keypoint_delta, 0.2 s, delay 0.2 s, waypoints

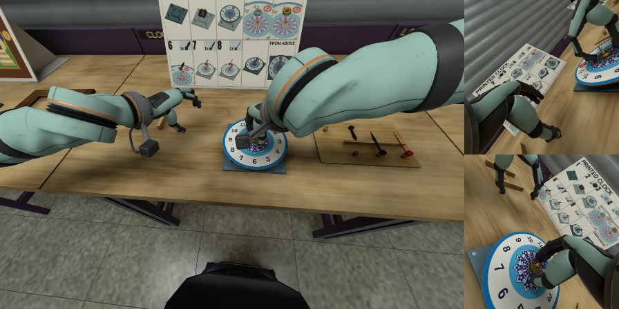R 46 288 237, 1 100 0, -26 1 97, 30, tips 12 19 104, 20 61 105, 5 61 105. L -117 270 292, 22 91 34, -49 41 -77, 60, tips 13 -3 104, 18 -75 105, 4 -75 105. Base. Camera 332, -3 84 55, 100 4 0

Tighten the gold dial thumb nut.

R501500500519500506477500495t500500500i501500500m500500500 L500500500502498503497502496t500500500i500500500m500501500 B500500500
